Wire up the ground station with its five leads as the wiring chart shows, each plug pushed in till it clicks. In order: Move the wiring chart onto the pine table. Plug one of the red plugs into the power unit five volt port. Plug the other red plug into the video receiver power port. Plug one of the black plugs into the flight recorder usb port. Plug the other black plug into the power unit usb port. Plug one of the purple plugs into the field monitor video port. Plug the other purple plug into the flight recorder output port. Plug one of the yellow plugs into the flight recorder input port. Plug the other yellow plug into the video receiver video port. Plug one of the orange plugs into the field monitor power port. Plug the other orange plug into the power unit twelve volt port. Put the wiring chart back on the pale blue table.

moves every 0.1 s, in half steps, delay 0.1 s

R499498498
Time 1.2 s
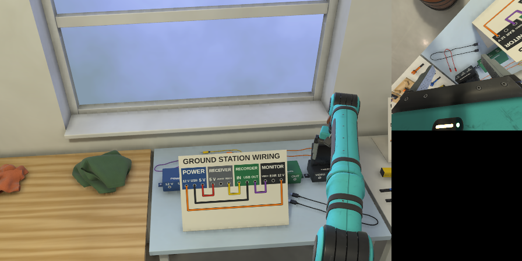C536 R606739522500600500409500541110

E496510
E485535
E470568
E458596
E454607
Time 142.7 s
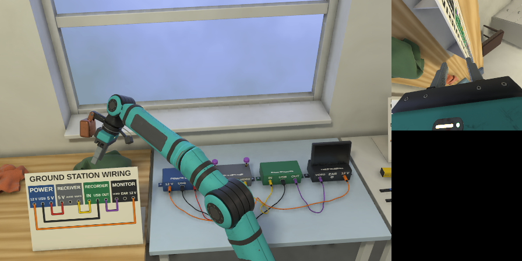C536 R385745536453580464493456411044

R439490475490480505500
R466504484494488504500
R486508490
hold
R498502496498500500500
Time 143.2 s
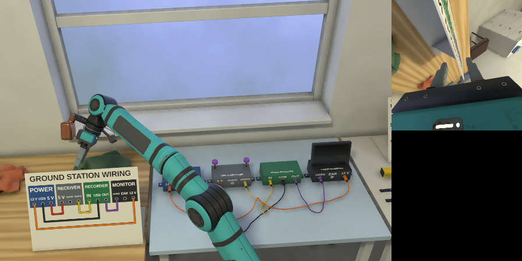C536 R375744532456577454505451413044

hold
hold
hold
hold
R503512490500498500500
R503528482
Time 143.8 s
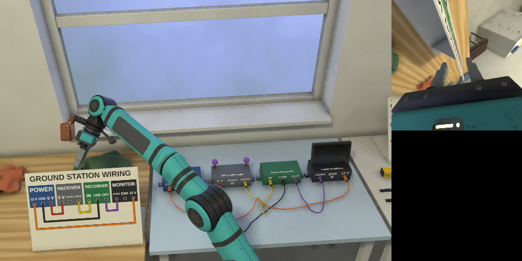C536 R374745532456577453505450413044

R504540474
R504542472
R504536472
R502530476
R501518484
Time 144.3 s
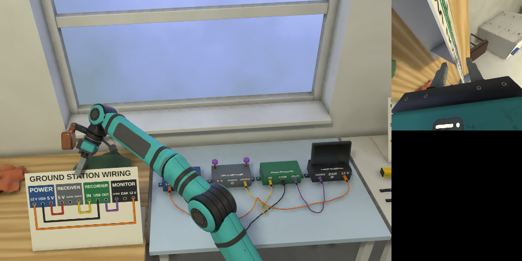C536 R375754527456577453506450414044

hold
hold
hold
R500496496502498500460
R500496496502498500460
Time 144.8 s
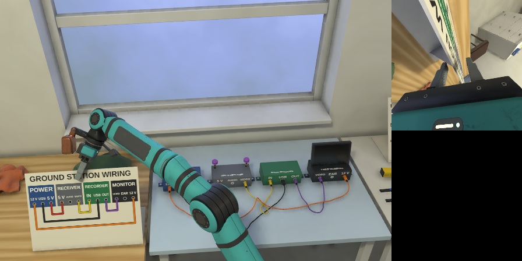C536 R375755526456577453506451413034

R500498496500500500466
R502498498
R502498498500500500500
hold
hold
R500478498
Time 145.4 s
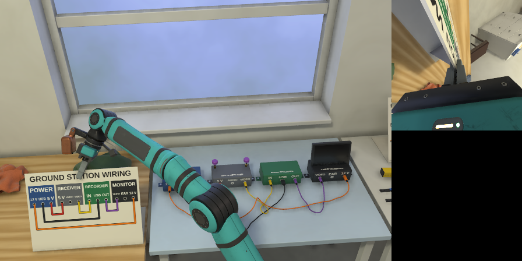C536 R375756526457577453506450413003

R500460500
R500434498
R504420496
R518412495
R538418497
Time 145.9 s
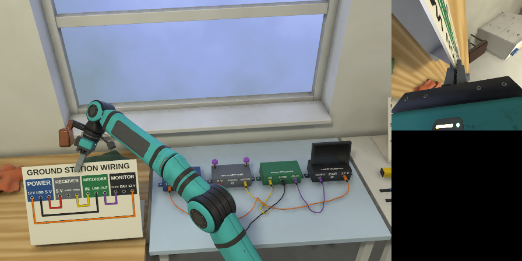C536 R375743526457577453506451413003

R570444501
R598472503
R620492503
R630496504
R634496506
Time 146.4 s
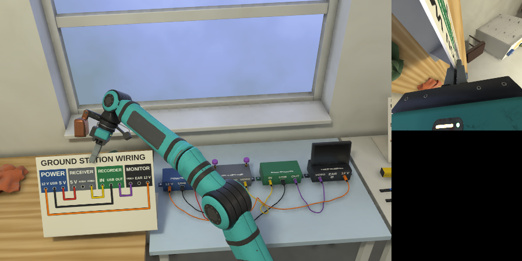C536 R396737527456577453507451413003

R634494506
R632492506
R632490506
R630490506498502500500
R628492504
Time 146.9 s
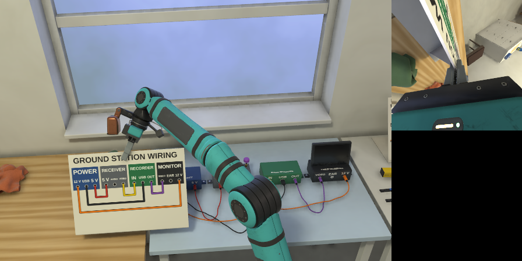C536 R425736529456577453506451413003

R628494504
R632498505
R632500505
R630500503
R628498503
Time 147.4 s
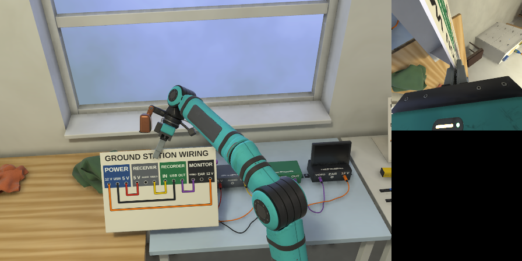C536 R453737531456576453506451413003

R628496505
R628494507
R628494507
R630496507
R632498507
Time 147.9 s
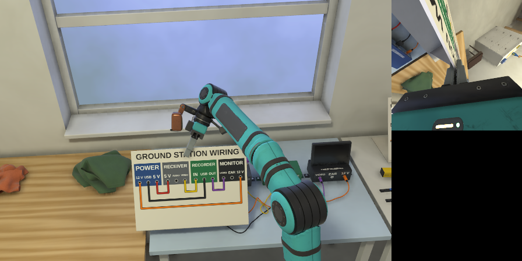C536 R481736532456577453506451413003

R632498507
R630496505
R628500505
R620508508
R591524512
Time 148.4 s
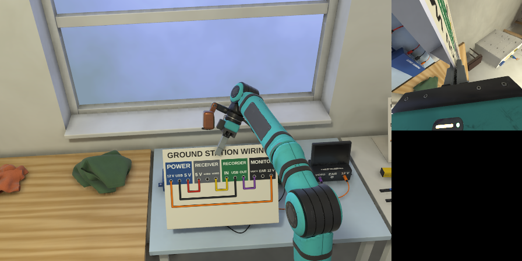C536 R509737534456577453506451413003

R559540520500502500500
R527552522
R510550523
R503542516
R501530512
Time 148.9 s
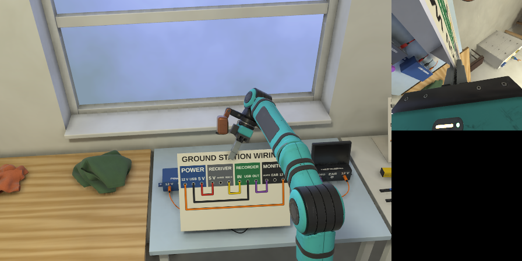C536 R517748539455577454505451413003

R502516506
hold
hold
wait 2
R500500498
R500506498
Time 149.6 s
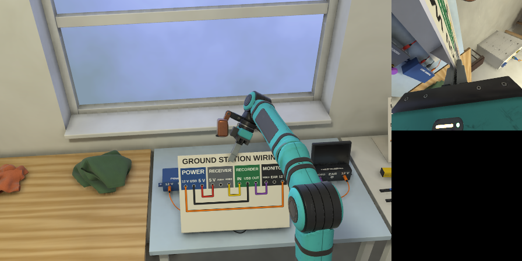C536 R517750540455577454505451413003

R500508498
R500510498
R502510498
R502510498
R502510498
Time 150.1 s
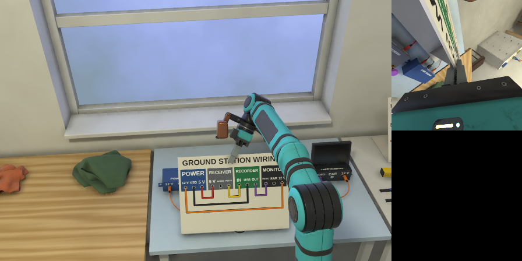C536 R517753540455577454505451413003

R500496498
hold
hold
R502496498
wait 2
R500498498502500500533
